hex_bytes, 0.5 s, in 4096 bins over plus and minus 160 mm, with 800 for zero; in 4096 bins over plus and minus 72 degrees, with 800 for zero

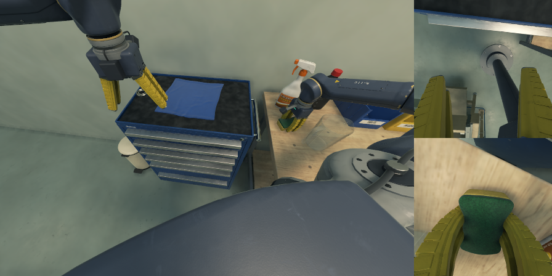R 438 569 496, 0 100 0, -14 0 99, 45. L -196 274 317, 0 100 0, 100 0 7, 110. Camera 1475, 0 81 59, 100 0 0

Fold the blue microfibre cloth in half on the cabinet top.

7FF80370B7FC7FF8012E9A8F7AA8B97FE7FF6D1000
